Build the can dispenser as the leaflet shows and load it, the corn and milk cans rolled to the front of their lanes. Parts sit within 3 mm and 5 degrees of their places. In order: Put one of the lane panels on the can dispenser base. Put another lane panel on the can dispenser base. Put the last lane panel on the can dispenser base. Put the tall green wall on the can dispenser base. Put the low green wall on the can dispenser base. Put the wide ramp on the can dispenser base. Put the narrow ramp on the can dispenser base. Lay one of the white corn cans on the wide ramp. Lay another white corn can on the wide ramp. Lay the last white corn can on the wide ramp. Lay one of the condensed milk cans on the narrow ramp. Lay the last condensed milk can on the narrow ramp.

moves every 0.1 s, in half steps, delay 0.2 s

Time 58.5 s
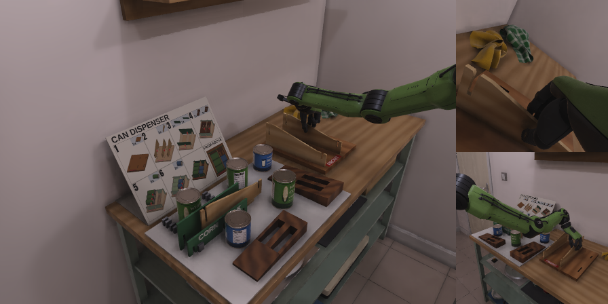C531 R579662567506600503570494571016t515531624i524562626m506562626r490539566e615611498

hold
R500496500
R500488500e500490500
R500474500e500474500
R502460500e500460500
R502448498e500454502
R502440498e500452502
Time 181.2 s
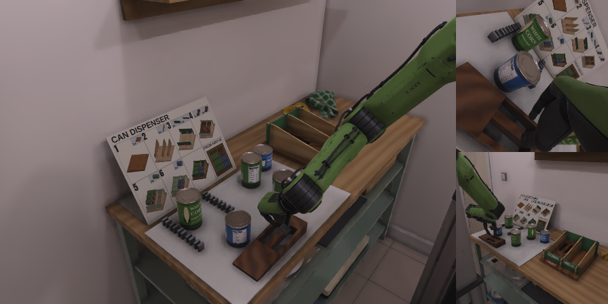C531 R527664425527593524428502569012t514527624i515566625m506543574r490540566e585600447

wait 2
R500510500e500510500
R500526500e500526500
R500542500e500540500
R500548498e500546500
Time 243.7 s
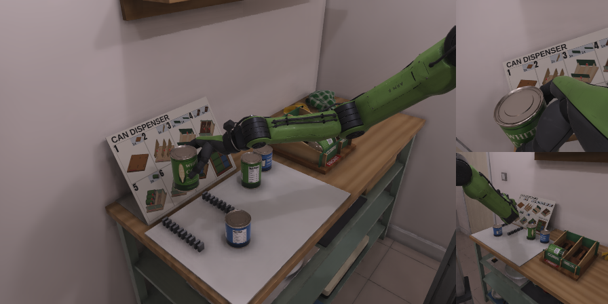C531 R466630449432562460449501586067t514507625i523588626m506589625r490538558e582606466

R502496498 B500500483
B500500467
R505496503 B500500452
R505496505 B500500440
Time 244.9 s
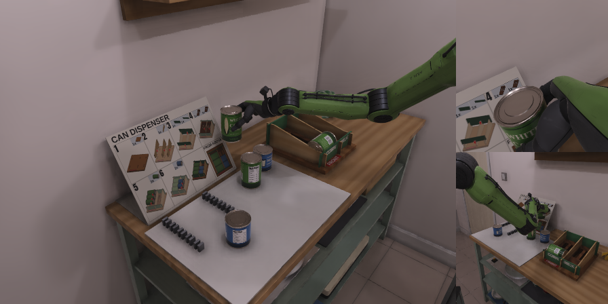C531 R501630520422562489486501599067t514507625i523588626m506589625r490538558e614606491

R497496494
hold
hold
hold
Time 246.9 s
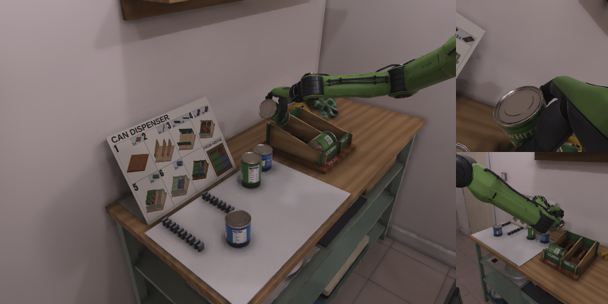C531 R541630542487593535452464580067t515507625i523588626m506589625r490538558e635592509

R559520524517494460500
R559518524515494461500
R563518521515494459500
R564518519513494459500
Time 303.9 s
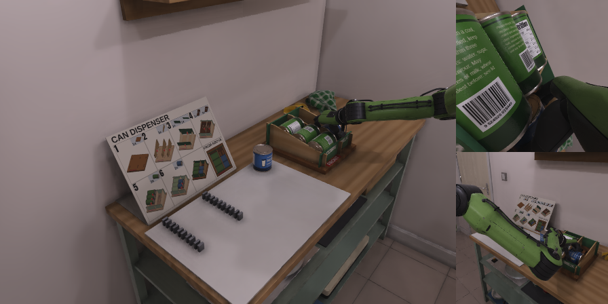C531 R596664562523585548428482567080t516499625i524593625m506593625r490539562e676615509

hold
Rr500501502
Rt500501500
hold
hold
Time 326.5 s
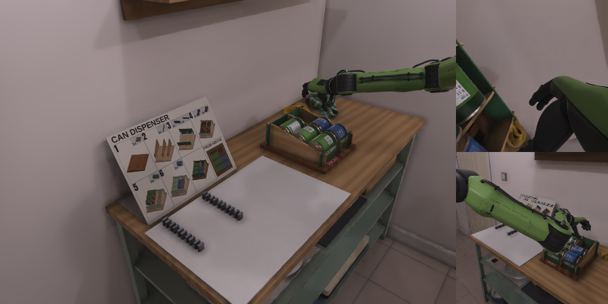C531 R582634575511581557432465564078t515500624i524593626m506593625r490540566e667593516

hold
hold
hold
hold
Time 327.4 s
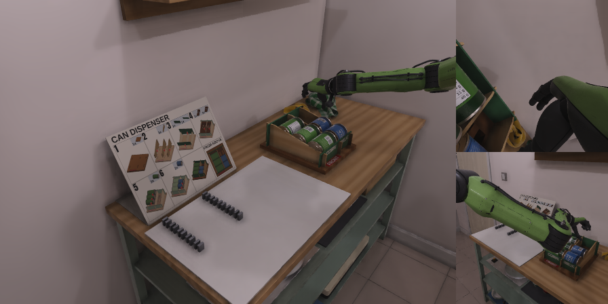C531 R582634575511581557432465564078t515500624i524593626m506593625r490540566e667594516

done
